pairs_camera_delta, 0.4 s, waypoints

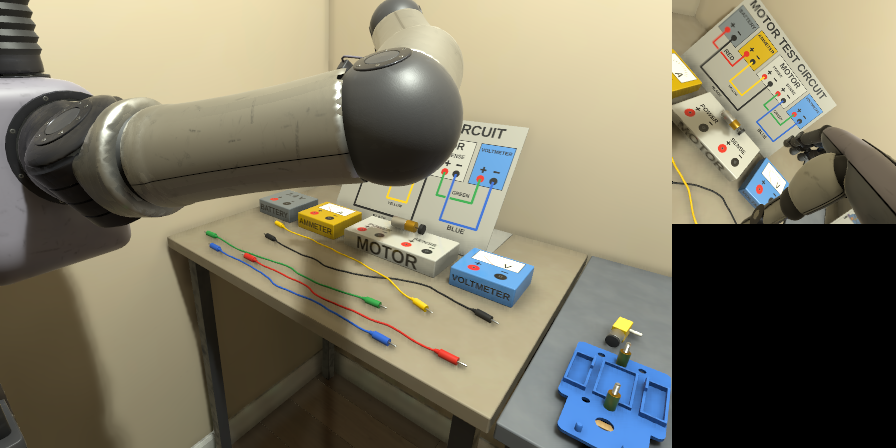R 128 -120 651, -2 92 39, 65 -29 71, 81, tips 13 -10 103, 18 89 104, 3 89 105, -11 90 102. Base. Camera 404, 1 -92 -39

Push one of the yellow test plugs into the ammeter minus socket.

position x=+0 y=+0 z=-1 rotation rx=+0.1 ry=+0.0 rz=+0.0 | base forward=+9 left=+15 turn_left=+0.5
